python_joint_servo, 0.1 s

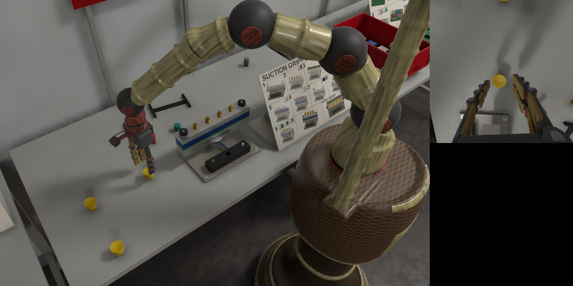R joints -41 36 27 69 0 47 133, 552 452 76, 1 0 -100, 100 -3 1, 58. Torso joints 284. Base. Camera -195 831 1018, 50 -48 -72, -70 -72 -1
arm.servo_j([-0.715, 0.632, 0.476, 1.210, -0.008, 0.815, 2.324])
arm.gripper.move(0.058)
torso.move(0.284)
base.move(0.000, 0.000, 0.000)

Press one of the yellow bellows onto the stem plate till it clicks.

arm.servo_j([-0.717, 0.638, 0.488, 1.216, -0.008, 0.793, 2.326])
arm.gripper.move(0.050)
